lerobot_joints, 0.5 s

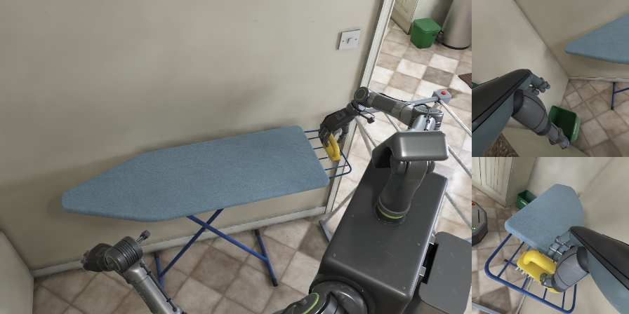R joints -11 68 63 114 -66 -90, 368 -753 940, 0 0 -100, 71 70 0, 42, tips 18 26 148, 25 86 149, 5 85 149, -15 86 145, -33 89 130. L joints 33 14 97 10 -93 11, 729 265 1071, 0 0 -100, -100 0 0, 114, tips 18 13 147, 25 -124 148, 5 -124 149, -15 -125 145, -33 -123 122. Torso joints 919. Camera 76 652 2313, 33 -59 -74, -87 -50 1
{"right_j1.pos": -10.7, "right_j2.pos": 67.8, "right_j3.pos": 62.6, "right_j4.pos": 114.4, "right_j5.pos": -65.5, "right_j6.pos": -89.8, "right_grip.pos": 37, "right_thumb_x.pos": 17.9, "right_thumb_y.pos": 25.9, "right_thumb_z.pos": 147.8, "right_index_x.pos": 25.2, "right_index_y.pos": 85.7, "right_index_z.pos": 149.2, "right_middle_x.pos": 5.0, "right_middle_y.pos": 85.2, "right_middle_z.pos": 149.3, "right_ring_x.pos": -14.9, "right_ring_y.pos": 86.4, "right_ring_z.pos": 144.8, "right_little_x.pos": -33.1, "right_little_y.pos": 88.6, "right_little_z.pos": 130.1, "left_j1.pos": 33.4, "left_j2.pos": 13.6, "left_j3.pos": 97.4, "left_j4.pos": 10.1, "left_j5.pos": -92.5, "left_j6.pos": 10.7, "left_grip.pos": 100, "left_thumb_x.pos": 17.9, "left_thumb_y.pos": 12.6, "left_thumb_z.pos": 147.0, "left_index_x.pos": 25.1, "left_index_y.pos": -124.1, "left_index_z.pos": 148.4, "left_middle_x.pos": 4.8, "left_middle_y.pos": -124.5, "left_middle_z.pos": 149.1, "left_ring_x.pos": -15.0, "left_ring_y.pos": -125.3, "left_ring_z.pos": 144.6, "left_little_x.pos": -33.4, "left_little_y.pos": -122.9, "left_little_z.pos": 122.4, "t1.pos": 919.0}

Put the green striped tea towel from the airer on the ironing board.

{"right_j1.pos": -15.9, "right_j2.pos": 73.8, "right_j3.pos": 68.9, "right_j4.pos": 120.6, "right_j5.pos": -62.8, "right_j6.pos": -87.4, "right_grip.pos": 30, "right_thumb_x.pos": 17.9, "right_thumb_y.pos": 29.5, "right_thumb_z.pos": 147.3, "right_index_x.pos": 25.2, "right_index_y.pos": 83.1, "right_index_z.pos": 148.8, "right_middle_x.pos": 5.0, "right_middle_y.pos": 82.9, "right_middle_z.pos": 148.8, "right_ring_x.pos": -14.9, "right_ring_y.pos": 83.4, "right_ring_z.pos": 144.8, "right_little_x.pos": -33.1, "right_little_y.pos": 85.6, "right_little_z.pos": 130.1, "left_j1.pos": 33.4, "left_j2.pos": 13.6, "left_j3.pos": 97.5, "left_j4.pos": 10.1, "left_j5.pos": -92.5, "left_j6.pos": 10.7, "left_grip.pos": 100, "left_thumb_x.pos": 17.9, "left_thumb_y.pos": 12.6, "left_thumb_z.pos": 147.0, "left_index_x.pos": 25.1, "left_index_y.pos": -124.1, "left_index_z.pos": 148.4, "left_middle_x.pos": 4.8, "left_middle_y.pos": -124.5, "left_middle_z.pos": 149.1, "left_ring_x.pos": -15.0, "left_ring_y.pos": -125.3, "left_ring_z.pos": 144.6, "left_little_x.pos": -33.4, "left_little_y.pos": -122.9, "left_little_z.pos": 122.4, "t1.pos": 919.1}
